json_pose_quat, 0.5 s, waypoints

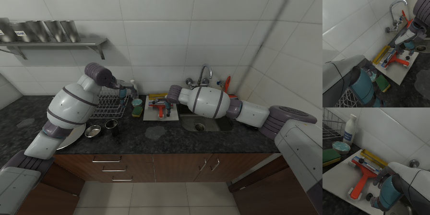R 780 -56 82, 0 0 -100, 100 0 0, 37, tips 21 29 153, 34 87 154, 9 87 155. L 726 207 215, 0 0 -100, -92 40 0, 86, tips 21 -5 153, 30 -111 155, 6 -112 154. Base. Head 0 42. Camera 180 -1 645, 74 0 -67, 0 -100 0
{"right": {"position": [0.780, -0.056, 0.082], "rotation": [0.003, 0.705, 0.709, 0.000], "gripper": 0.037, "thumb": [0.021, 0.029, 0.153], "index": [0.034, 0.087, 0.154], "middle": [0.009, 0.087, 0.155]}, "left": {"position": [0.726, 0.207, 0.215], "rotation": [0.001, -0.548, 0.837, 0.002], "gripper": 0.086, "thumb": [0.021, -0.005, 0.153], "index": [0.030, -0.111, 0.155], "middle": [0.006, -0.112, 0.154]}, "base": [0.000, 0.000, 0.000], "head": [-0.002, 0.735]}

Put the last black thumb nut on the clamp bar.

{"right": {"position": [0.775, -0.062, 0.060], "rotation": [-0.002, 0.702, 0.712, -0.001]}, "left": {"position": [0.727, 0.207, 0.214], "rotation": [0.001, -0.544, 0.839, 0.002], "middle": [0.006, -0.112, 0.155]}}
